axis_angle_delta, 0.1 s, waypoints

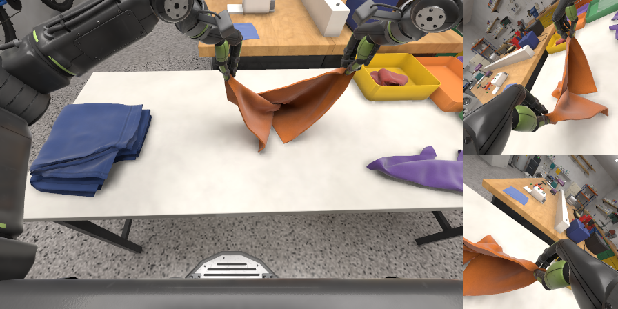R 565 -302 219, 10 0 -99, 99 -1 10, 2, tips 17 41 123, 21 58 125, 4 57 125, -13 52 121, -28 54 109. L 549 5 218, 6 -5 -100, -74 67 -8, 0, tips 18 -37 126, 22 -53 126, 5 -51 126, -13 -47 122, -28 -49 109. Base. Head 0 55. Camera 95 -1 507, 57 0 -82, 0 -100 0

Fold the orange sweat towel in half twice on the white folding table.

right position: -0.1 0.0 1.1; rotation: 0.31 0.87 -0.39 0.7; gripper: 0.0; thumb: 0.0 1.3 -0.5; index: -0.1 -0.9 -0.3; middle: 0.0 -0.3 -0.1; ring: 0.0 0.1 0.0; little: 0.0 0.1 0.0
left position: 0.3 0.8 1.2; rotation: -0.16 -0.14 -0.98 2.7; thumb: -0.1 -2.1 -0.7; index: -0.2 1.2 -0.4; middle: 0.0 0.4 -0.2; ring: 0.0 0.1 0.0; little: 0.1 0.0 0.0
base: 0.0 0.0 0.0
head: -0.4 0.0
